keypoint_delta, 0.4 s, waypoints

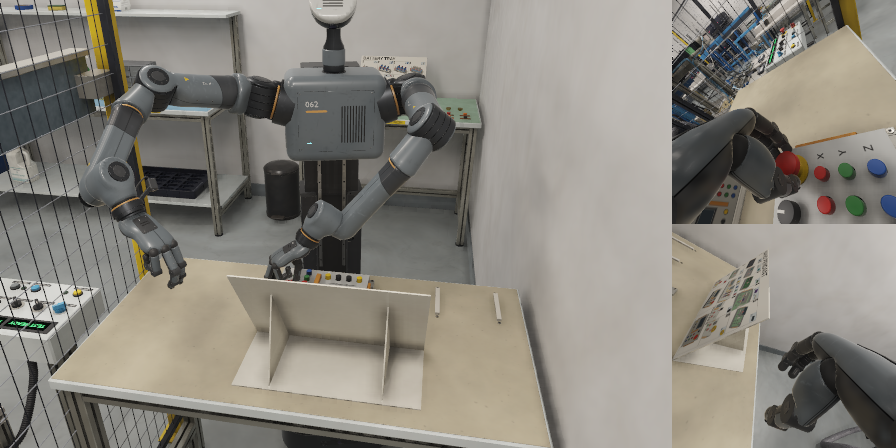R -358 597 942, 0 100 0, 80 0 -60, 51, tips 16 13 124, 27 81 125, 6 81 125, -13 40 66. L -139 797 1215, 0 100 0, 97 0 25, 30, tips 17 -22 124, 25 -68 125, 6 -69 124, -14 -43 56. Camera 863, 0 45 89, 100 0 0

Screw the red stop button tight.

R500500500t500501500i500499500m500500500r500500500 L500501498488500486514500514t501488498i499508498m500504499r500500500
